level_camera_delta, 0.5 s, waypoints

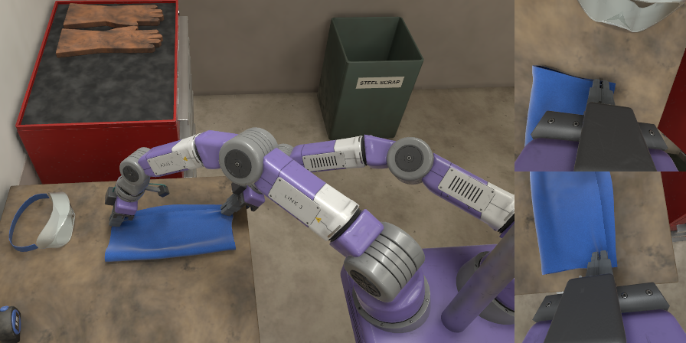R -32 1051 754, -59 80 -8, -15 0 99, 4. L -321 1052 711, -40 91 -6, -15 0 99, 4. Camera 1974, 4 76 65, 100 -5 0

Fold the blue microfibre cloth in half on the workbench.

R500492500500501499499 L500492500499500500499
